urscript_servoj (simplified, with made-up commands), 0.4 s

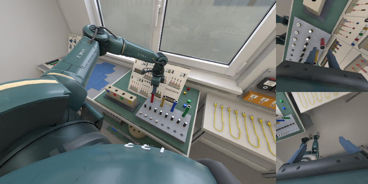R joints -14 131 37 94 -48 102 -153, 380 -336 499, 0 0 -100, 0 -100 0, 110. L joints 105 38 -123 85 -75 68 -31, 522 239 168, -1 0 -100, 95 32 -1, 36. Torso joints 456. Base. Head 38 44. Camera 94 50 588, 57 44 -70, 61 -79 0
right: servoj([-0.2368, 2.2798, 0.6448, 1.6479, -0.8435, 1.7783, -2.6638])
right: rq_move(0)
left: servoj([1.8246, 0.6642, -2.1452, 1.4802, -1.3072, 1.1926, -0.5458])
left: rq_move(172)
set_torso([0.456])
set_base([0.000, 0.000, 0.0000])
set_head([0.6591, 0.7690])

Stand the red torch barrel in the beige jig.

right: servoj([-0.2371, 2.2810, 0.6452, 1.6475, -0.8429, 1.7784, -2.6636])
left: servoj([1.8061, 0.6764, -2.1541, 1.4856, -1.3242, 1.1695, -0.5520])
set_base([0.000, 0.000, 0.0001])
set_head([0.6567, 0.7684])
